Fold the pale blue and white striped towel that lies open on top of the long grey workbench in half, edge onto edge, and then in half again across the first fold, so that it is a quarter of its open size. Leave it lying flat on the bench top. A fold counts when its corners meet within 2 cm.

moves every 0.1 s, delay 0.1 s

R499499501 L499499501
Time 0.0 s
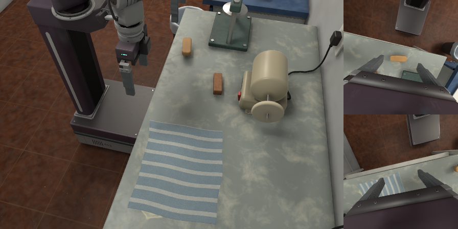C553 R473650394500600500524500597110e438551438 L504650477500600500524500597110e466557523

hold
R499498501e499502501 Le499502501
Re498505502 Le499505502
Re497508503 Le498508503
Re497510504 L500498502e498510503
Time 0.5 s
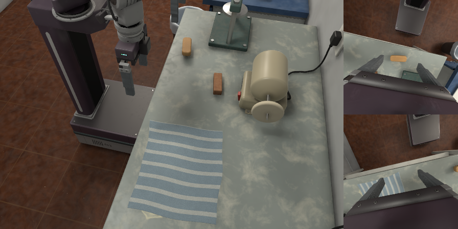C553 R473650394500600500524500597110e437552438 L504650477500600500524500597110e466558523

Re497512504 Le497512503
Re497514505 Le497514503
Re496516505 L499499501e497516503
R500498501e496517505 Le497517503
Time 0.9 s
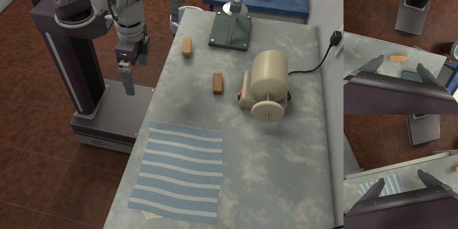C553 R473649394500600500524500597110e436557440 L504650477500600500524500597110e465563524

Re497518504 Le497518503
Re497518504 Le498519502
Re497519504 Le498519502
Re498519503 Le499520501
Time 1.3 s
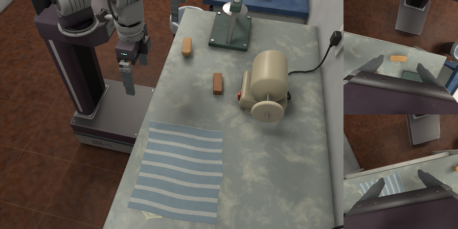C553 R473649394500600500524500597110e434564442 L504650477500600500524500597110e464571526

R499500501e498519502 Le499520501
Re498518502 L499500501e499519500
Re499516501 Le500517500
Re499513501 Le500514500
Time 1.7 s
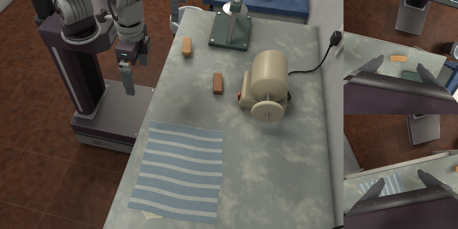C553 R473649394500600500524500597110e433572443 L504650477500600500524500597110e463579526

Re500510500 Le500510500
hold
Re500504500 L499501501e500504500
hold
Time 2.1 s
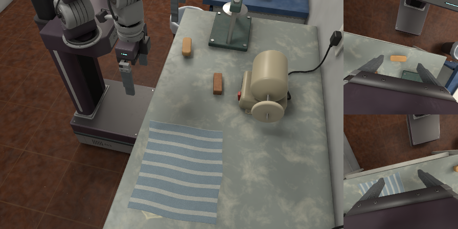C553 R473649394500600500524500597110e433576443 L504650477500600500524500597110e463583526

hold
L500499501
R499500502
hold
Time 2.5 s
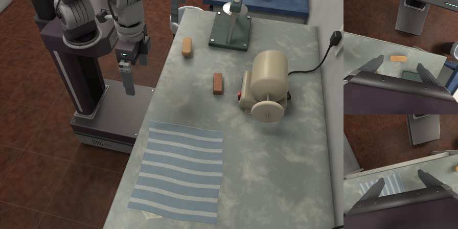C553 R473649394500600500524500597110e433577443 L504650477500600500524500597110e463584526

R500500495499503499490 L498500494499503498490
R501500483499509496500 L497500480498508495500
R502500474498513494481 L496500468498512493481
R502501470497515494500 L496501464497513492500
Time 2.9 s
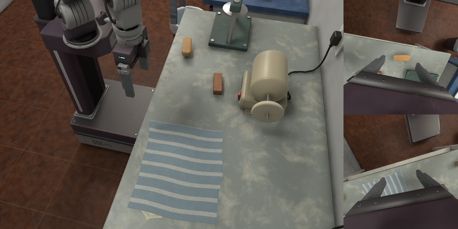C553 R473650389503600499532500595091e433578442 L504650472504600498531500595091e463584524

R502502469497515494490 L495502463496513492490
R501502469496516494500 L493502463495514492500
R500503468495516493490 L491503462495515492490
R499504468495516493500 L490504462494515491500
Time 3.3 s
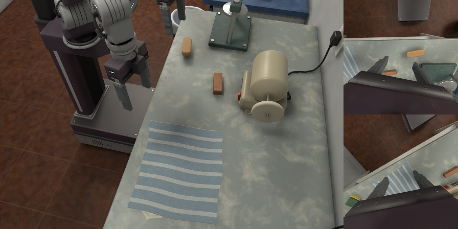C553 R474651377510599494550500587081e434581435 L502651457514599493547500588081e460588517

R498505468494516494492 L489505461493515491492
R497506468494517494500 L489506462493515492500
R497507468493517494492 L490507462492515493492
R497507468493516494500 L490508462491515493500
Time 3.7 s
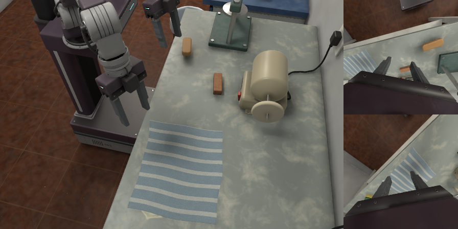C553 R474654361517597483572499570055e433583430 L497654438523595479568499574055e457591512

R497508469493516495495 L490508462491515493495
R497508469492517495500 L489508462491515493500
R498509469491516496495 L489509462490515493495
R498510470491516496500 L490510463489515494500
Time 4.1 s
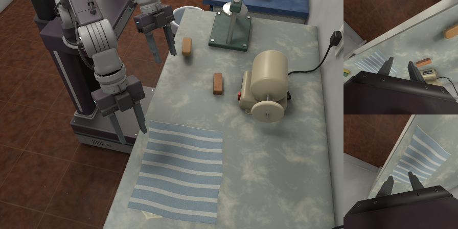C553 R473657349519594471585499553050e433586426 L493657424526590465580499560050e454594508

R498512470491516496496 L490511464489515495496
R497514470491516497500 L490514464489514495500
R497516470491516498496 L490517464489514496496
R498519471490516498500 L489519465488514496500
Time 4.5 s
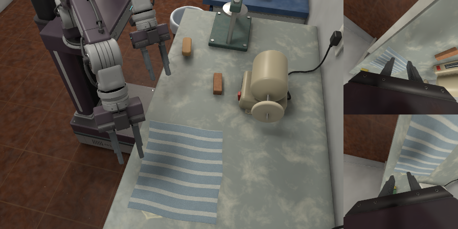C553 R472664334514588455596500529037e435590422 L489664406523580445592499539037e454599504

R499520473490515498500 L490520467488514497500
R498520475491514499500 L491520469489513498500
R498519477491513499497 L493519472489512498497
R499519479491511500500 L494519474489511498500
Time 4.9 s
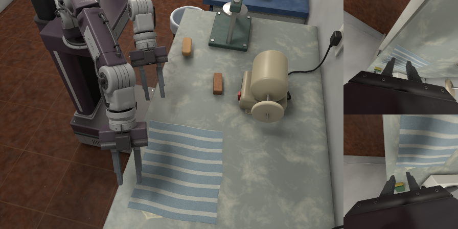C553 R471673322504582442600500507034e439598417 L485673391514570430598500520034e455608499

R499518481492510500500 L495518477490510499500
R498517482493510500500 L495517478491509499500
R498513487494508501500 L496513484493507500500
L497506493
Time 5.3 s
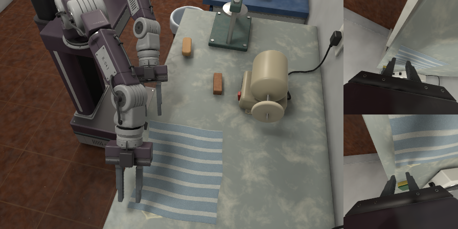C553 R471680314497576435600499494034e444608412 L483680382506562422600500507034e458620494

R500499500 L499499500498501500500
L499498502
hold
R500504503 L499504502
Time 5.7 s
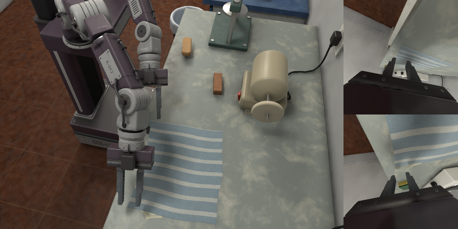C553 R470682313494574433600500491034e445611411 L482681380504559419600500504034e459624493

R500513505 L498513505
R500518506 L498519506499499500500
R499518504 L499518505
R499515503 L499515503
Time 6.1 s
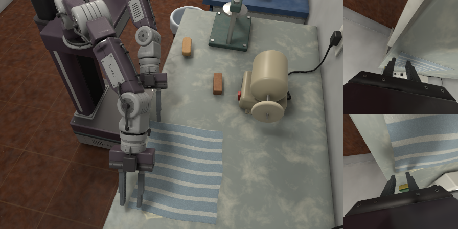C553 R471688314494574433600500491034e446612411 L482687381504558419600500505034e459625493

R499511502 L499512502
R499507502500500499500 L499507502
L499506503
R499506501
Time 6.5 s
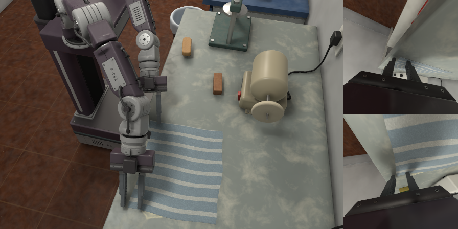C553 R471691314495574432600499491034e446613410 L482690381505557418600499505034e459627492

hold
hold
R498504501501500501488 L498505502502500501488
R496503502501500501477 L496504503502500501477
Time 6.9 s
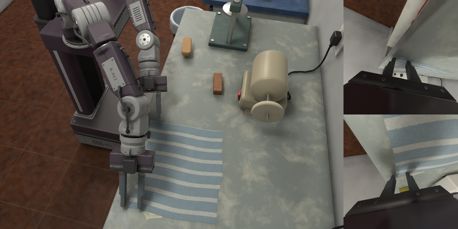C553 R471691314495573432600498491034e446613410 L482690381505557418600499505034e459627492

R495503502 L495503503
R494503502502500501480 L494503503501501501467
R494503502 L494503503
R494503502 L495503503501500501500
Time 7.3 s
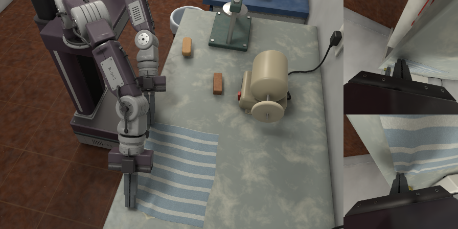C553 R470691314495574433600499491002e445612410 L480690381505558418600499505002e459626492

hold
hold
hold
R498497502 L498497503
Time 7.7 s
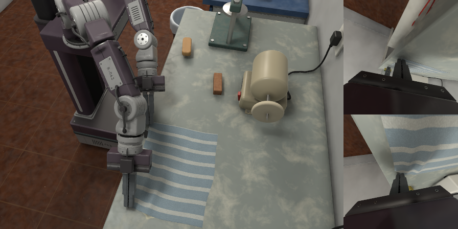C553 R469691315495574433600499491002e445612410 L480690381505558419600500505002e458626492

R498491503 L498491504
R499484504 L499484506
R500479507 L500481509
R500479509 L500480511
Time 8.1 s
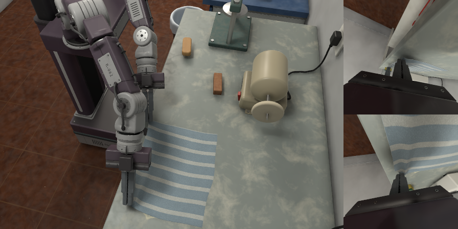C553 R468687315494575434600499491002e444609412 L479686382504558419600500505002e458622493

R500483509 L500483510
R499490506 L499490507
R499496503 L499497504
hold
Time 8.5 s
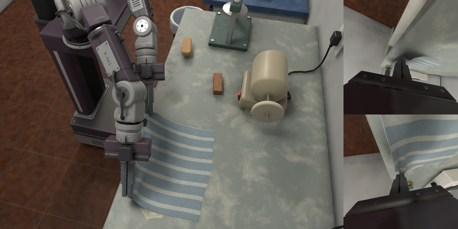C553 R469681318494575434600499491002e444604414 L480681385504559419600500505002e458615496

hold
R499499501499500500500
hold
L499498503
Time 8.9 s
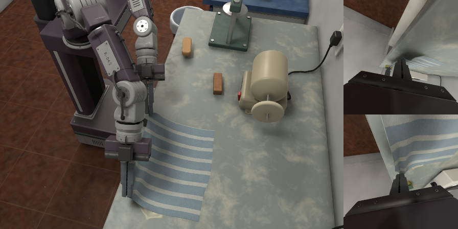C553 R469681318494574433600500491002e444604415 L480681385504559419600500505002e458615496

L498498504
hold
hold
hold
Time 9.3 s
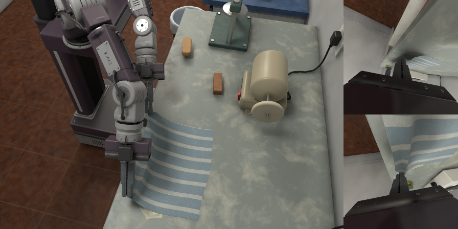C553 R469681318494574433600500491002e444604415 L479681385504559419600500505002e458614496

hold
R498491509 L499492510
R497484518500501500500 L498484519501501500500
R495478524 L497480525
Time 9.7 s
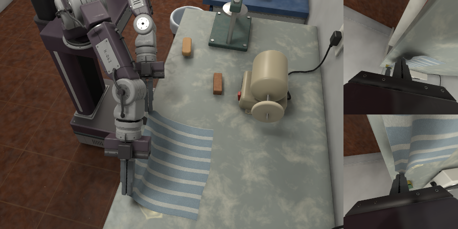C553 R468679320494574433600499491002e444602416 L479679387504558419600500505002e457613497

R494478525 L497480527502501500500
R494477527500501501500 L497480528502502500500
R494476529500502501500 L496478529502502500500
R494474531500502500500 L496476532502501500500
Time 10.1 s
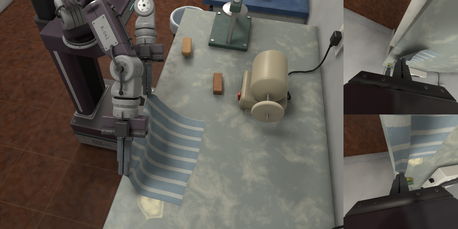C553 R466670331493574433599500490002e441592424 L478670397503560420600500503002e457600504

R493473534501502500500 L496474535503501500500
R492471537501502500500 L496473537503502500500
R492470539501502500500 L496472539503502501500
R492470540500502501500 L495472540503502501500
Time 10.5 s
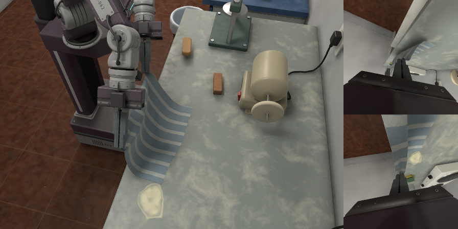C553 R464659345492574433599499487002e436582436 L477658411501562422600500501002e454587515

R492471540500502501500 L496473540503502500500
R492472539501502500500 L496474538503502500500
R492474537501502500500 L496476537503502500500
R493476535501502501500 L497477535503502500500
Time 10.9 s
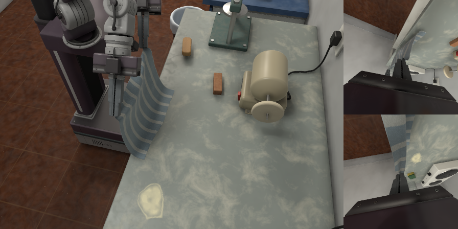C553 R461648359491574433599499485002e429574450 L475648425499564423600500499002e450577530

R495479532501502501500 L499479531503502500500
R504486523 L507486522
R514493511500501500500 L516495511
R525501500500501500500 L526502500
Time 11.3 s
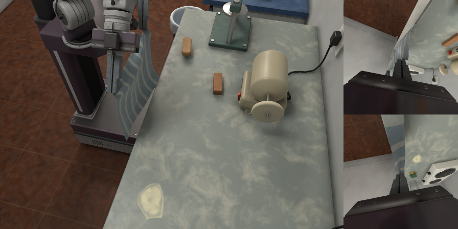C553 R460639372489574434599500483002e423571459 L476639438498566425600500497002e447573540

R533507493 L534506494501500500500
R537509491 L538509492
R538509491 L538509492
R539509491 L538510492
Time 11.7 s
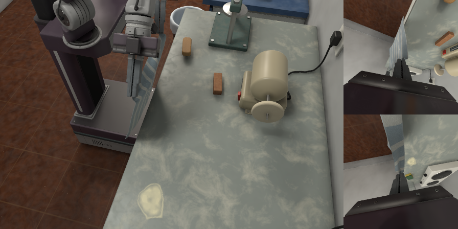C553 R474642370488575435598501482002e432574453 L490642436497567426600501496002e454576535

R539510491 L539510492
R538512491 L539512491
R537513491 L538513491
R535515492 L535515492
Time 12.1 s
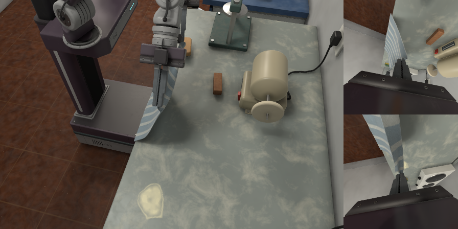C553 R491648366488575435598501482002e446581446 L507648431497567426600501496002e465584528

R532518493 L532518494
R527522494 L527522495
R523525495 L522526495
R514529497 L514529497
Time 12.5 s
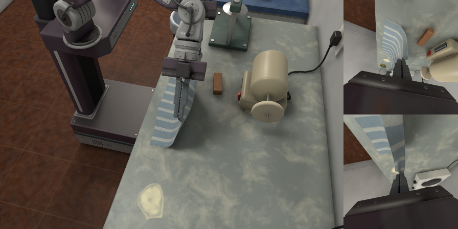C553 R504657363488574434598501482002e457591441 L520656428497567426600501496002e475594522

R505531499 L505531500
R496530501 L497530502
R490528503 L491529503
R485525505 L485526505
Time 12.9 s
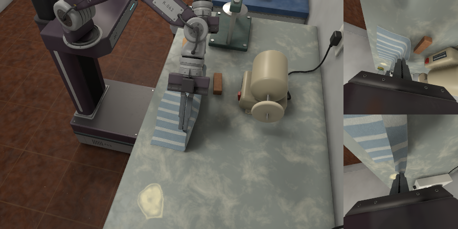C553 R506668362488574434598500483002e462597439 L522668428497567426600500496002e479600519

R481521506 L480522506
R479517506 L478517507
R479513506 L479514507
R487507505 L487507505
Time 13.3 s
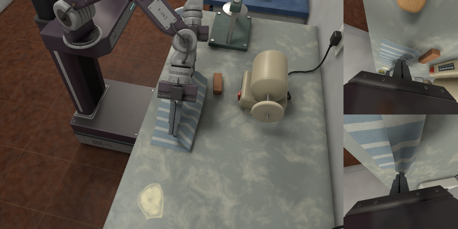C553 R498679364489574434599500483002e460595438 L514679430498567426600500497002e477599518

L495502503
R499499501
hold
hold
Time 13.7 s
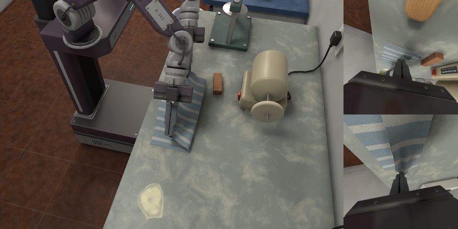C553 R496681365488574434599500483002e459594439 L512680430497567426600500497002e476598518

hold
R499498501
R499497501
hold
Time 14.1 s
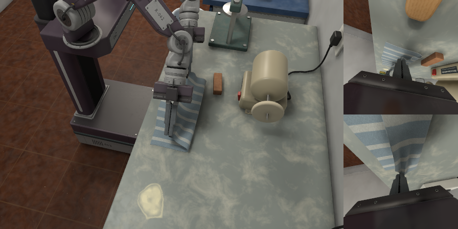C553 R496680365488574434599500483002e459594439 L512680430497567426600500497002e476598518

hold
hold
R493501499 L490502500
R488504497 L481505499
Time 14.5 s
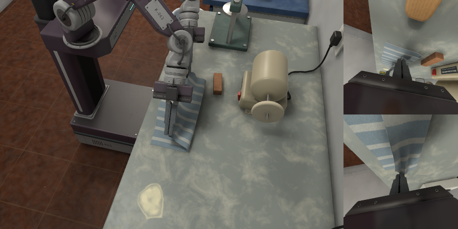C553 R495680365488574434599500483002e459594439 L512680430497567426600500497002e476598518

R486508497 L477507500
R487510499 L479509501
R488512500 L483511501
R489512501 L487513502
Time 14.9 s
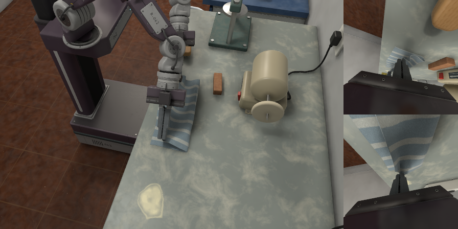C553 R490683363489574434599500483002e457593437 L504683430498567426600500497002e473596517

R492512502 L490512503
R494510502500500500514 L492510503500500500514
R495506502 L495506502
R497501502500500500514 L497502502500501500522
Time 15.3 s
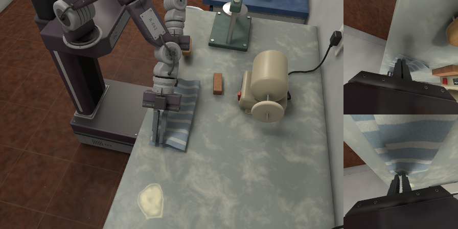C553 R487689363488574434599500483016e457594436 L499689430498567426600500497010e472597515

R497497502 L497497502
R497494501 L497494502
R497488501 L497489501
R498483501501499500505 L498483502500499500503
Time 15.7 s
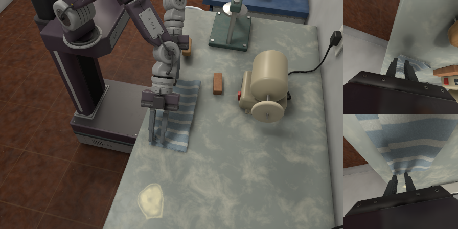C553 R486688364488574434599500483024e457594436 L498688430497567426600500496024e472597515

R500482501504494500500 L498477509
R502481501507488499503 L498472516501498500500
R503482501509485499500 L499471520502497500500
R503484500509484500500 L499472520503497500500
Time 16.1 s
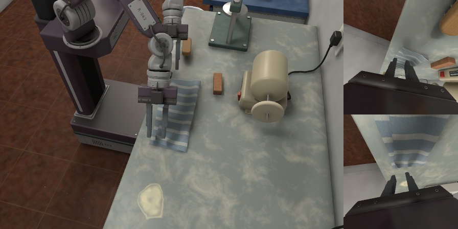C553 R486682364494578438600501492032e451588438 L498680433498567426600500498027e468590520

R504489500509483500500 L499476520503498500500
R504493500509482500504 L499480521503498500503
R504495500508482501500 L499482521503497500500
R504496501508483502503 L499483521503497500500
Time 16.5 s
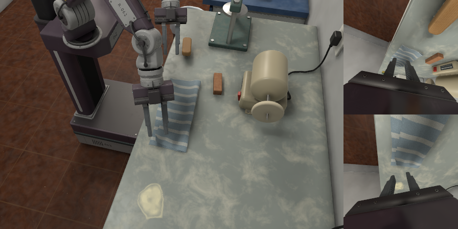C553 R488677363510586450598500519036e444585437 L497668443502571429600500503030e463582528

R504497502508483502500 L499484521503497500500
R504498502507482502500 L499484521503497500500
R504499501507482503500 L499485522503497501500
R504499501507482504504 L499486522503497501500
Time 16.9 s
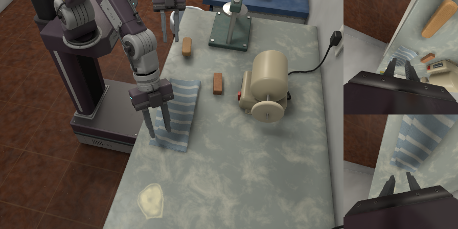C553 R490676364518591464590500543039e442585433 L497661451505573432600499507030e458577536

R504499502507482504500 L499487521503497500500
R504499502507482504500 L499487521503497500500
R503499502506482504500 L499488522503498501500
R503498502505482504503 L499489522503497501503
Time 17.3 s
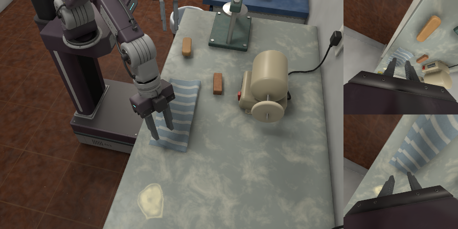C553 R492676364519596478576499565043e443589428 L497656460508576435599500512030e452574542

R503499502505482505500 L499490522503497500500
R503499502505483505500 L499491522503497500500
R503499501504483505500 L499492522503497501500
R503499502504482505503 L499493521503497501500
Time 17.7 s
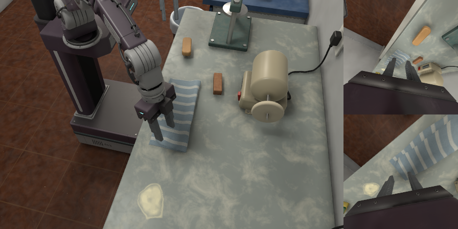C553 R493676364516598490556499583046e446596423 L497652469510578438599500516033e447571549

R502500503503482505500 L499494522503497501500
R501500503503482505500 L499495522503497501500
R500500503503482506500 L499496522503497501500
R499500503502484506500 L500498520503498500500
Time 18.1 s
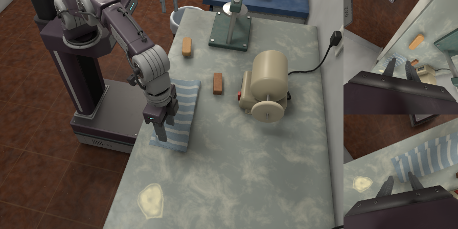C553 R494676365511599498536498593049e450604418 L496650476512580441598500520033e443570553

R499500502501490504500 L500499513502498500500
L499499506
hold
hold
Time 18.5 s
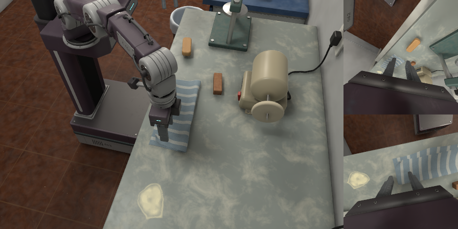C553 R494677365505600502521497598049e453612415 L497649482513582444597500523033e440570556

hold
hold
L500500501
R500499501 L500500500
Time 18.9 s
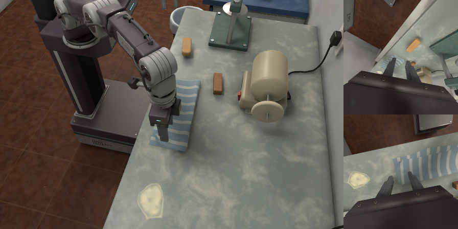C553 R494677365505600502521497598049e453612415 L496649482513582444597500523033e440570556

hold
hold
hold
R498506509499501501480
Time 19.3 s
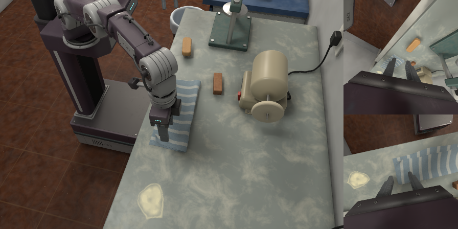C553 R494677365505600502521497598049e453612415 L497649481513582444597500523033e440570555

R496514516499502503462
R493518519499502503500
R492520517499501503462
R490521513
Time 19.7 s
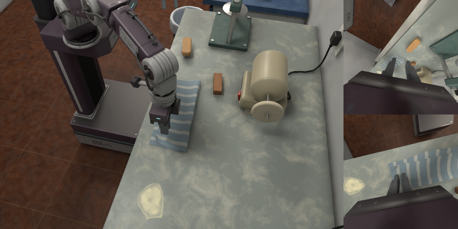C553 R493683371502600500523499597000e452605419 L497649481513582444597500523033e440570555

R489520508
R488514501
R487507495
R487502492
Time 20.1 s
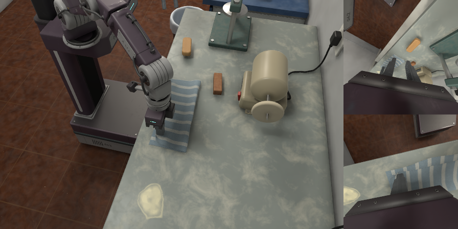C553 R488691373500600500523500597000e451602421 L497649481513582444597500523033e440570555

R488500490
R489500490
R491500492
R494501496
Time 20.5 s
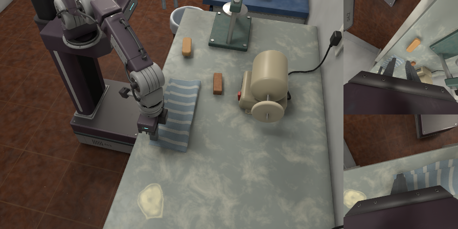C553 R483692368501600500523500597000e449603418 L497649481513582444597500523033e440570555

R497501499500500500510
R499495501500500500507
R501488501499500500518
R506483500
